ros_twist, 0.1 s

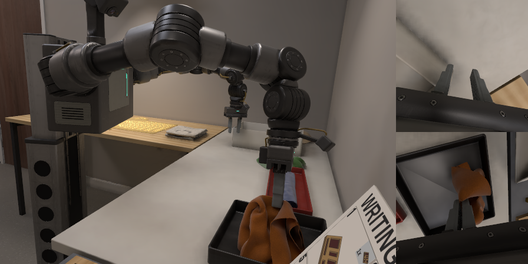R 630 -445 904, -2 -19 -98, -33 -93 18, 4. L 603 370 881, -1 0 -100, -96 -27 1, 34. Base. Camera 475 -973 1161, -4 98 -22, 100 5 5

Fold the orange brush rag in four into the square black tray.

right_twist: {linear: {x: 0.017, y: 0.070, z: -0.044}, angular: {x: -0.15, y: 0.05, z: -0.07}}
right_gripper: {position: 0.005}
left_twist: {linear: {x: 0.000, y: 0.000, z: 0.000}, angular: {x: 0.00, y: 0.00, z: 0.00}}
left_gripper: {position: 0.034}
cmd_vel: {linear: {x: 0.000, y: 0.000}, angular: {z: 0.00}}
